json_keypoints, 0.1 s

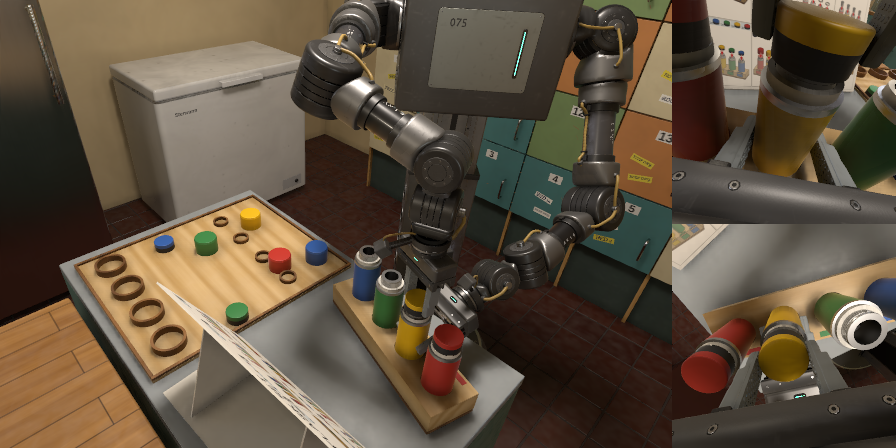R 552 -106 954, 0 0 -100, -85 -52 0, 50. L 551 -105 855, 51 -77 -37, -83 -55 0, 58. Base. Camera 1185 -211 1550, -82 -7 -57, -11 99 3
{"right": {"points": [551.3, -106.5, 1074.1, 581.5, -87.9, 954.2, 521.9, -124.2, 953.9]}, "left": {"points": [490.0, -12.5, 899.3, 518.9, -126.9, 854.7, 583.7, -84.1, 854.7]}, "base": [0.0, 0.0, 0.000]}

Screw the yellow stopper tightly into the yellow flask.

{"right": {"points": [552.2, -106.4, 1073.2, 581.7, -105.6, 953.1, 521.8, -106.5, 953.3]}, "left": {"points": [490.0, -12.6, 899.2, 523.1, -124.3, 854.6, 579.5, -87.0, 854.6]}, "base": [-0.1, -0.1, 0.000]}
